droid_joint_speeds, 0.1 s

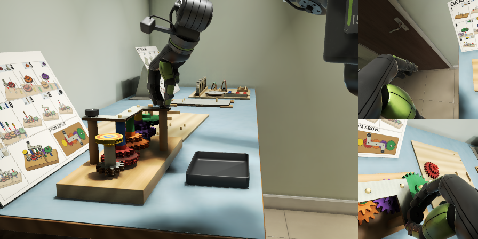R joints -56 131 34 126 71 -86 150, 388 -341 973, 0 0 -100, 23 -97 0, 23, tips 16 27 124, 24 65 125, 6 65 125, -10 40 64, -22 40 58. L joints 108 6 -63 95 71 -115 81, 425 -44 1272, 0 0 -100, -100 0 0, 96, tips 15 12 123, 21 -106 124, 4 -106 125, -13 -107 122, -28 -104 102. Torso joints 472. Base. Camera 665 493 1108, -35 -91 -20, -93 36 0

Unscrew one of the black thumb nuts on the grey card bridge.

[0.65, -0.79, -0.70, 0.52, -1.35, 0.82, -1.79, 0.92, 0.004, 0.011, -0.010, 0.000, 0.000, 0.000, 0.000, 0.000, 0.000, 0.000, 0.000, -0.018, 0.000, 0.000, 0.000, 0.00, 0.00, 0.00, 0.00, 0.00, 0.00, 0.00, 0.00, 0.000, 0.000, 0.000, 0.000, 0.000, 0.000, 0.000, 0.000, 0.000, 0.000, 0.000, 0.000, 0.000, 0.000, 0.000, 0.000, 0.000, 0.000, 0.00]
